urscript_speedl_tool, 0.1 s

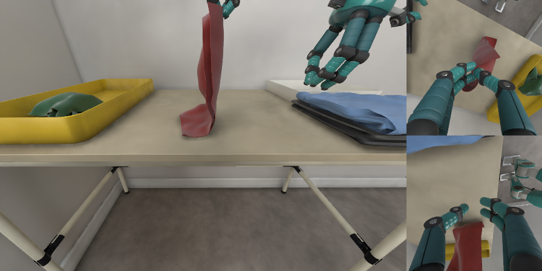R 221 37 301, -26 97 0, -8 -2 -100, 20, tips 0 -19 145, 12 18 147, -12 18 147. L 34 -81 356, 1 100 1, -94 1 -35, 0, tips 0 6 146, 12 -5 148, -12 -4 147. Base. Head 0 29. Camera 159, 0 48 88, 100 0 0

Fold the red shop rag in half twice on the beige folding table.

speedl(in_tool([0.000, 0.000, 0.000, 0.00, 0.00, 0.00]), a=5) # right
rq_move(215) # right
set_thumb([0.000, 0.000, 0.000]) # right
set_index([0.000, 0.000, 0.000]) # right
set_middle([0.000, 0.000, 0.000]) # right
speedl(in_tool([0.011, -0.022, 0.032, 0.00, 0.00, 0.00]), a=5) # left
rq_move(255) # left
set_thumb([0.000, 0.000, 0.000]) # left
set_index([0.000, 0.000, 0.000]) # left
set_middle([0.000, 0.000, 0.000]) # left
set_base([0.000, 0.000, 0.00])
set_head([0.00, 0.00])
